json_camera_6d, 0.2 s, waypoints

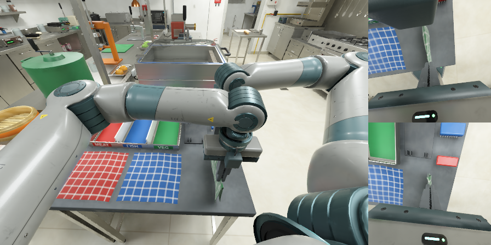R 122 81 542, 0 75 66, 100 4 -4, 2. L 114 169 443, 0 75 66, 100 3 -4, 3. Base. Camera 542, 0 -75 -66
{"right": {"position": [0.122, 0.081, 0.542], "rotation": [0.058, -0.658, 0.751, 0.998, 0.039, -0.043], "gripper": 0.002}, "left": {"position": [0.114, 0.169, 0.443], "rotation": [0.055, -0.664, 0.746, 0.998, 0.033, -0.044], "gripper": 0.003}, "base": [0.000, 0.000, 0.000]}

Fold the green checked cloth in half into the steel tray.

{"right": {"position": [0.122, 0.069, 0.532], "rotation": [0.059, -0.657, 0.752, 0.998, 0.039, -0.044], "gripper": 0.000}, "left": {"position": [0.114, 0.157, 0.432], "rotation": [0.056, -0.664, 0.745, 0.998, 0.036, -0.042], "gripper": 0.005}, "base": [0.000, 0.000, 0.000]}
